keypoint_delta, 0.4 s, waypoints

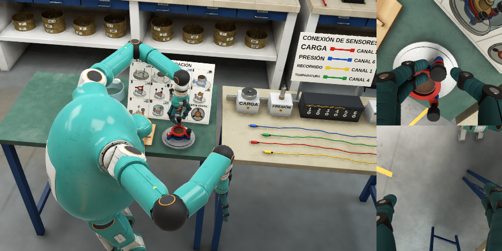R 144 1099 838, 0 100 0, -42 0 91, 126, tips 0 -75 146, 12 74 147, -12 74 147. L 7 1174 1379, -2 100 1, 84 1 55, 33, tips 0 25 146, 12 -25 147, -12 -25 147. Base. Camera 1260, 3 66 75, 100 -4 0

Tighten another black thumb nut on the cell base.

R500500500i500500500m500500500 L498501503464500524537500468t500500500i500499500m500500500 B500500500
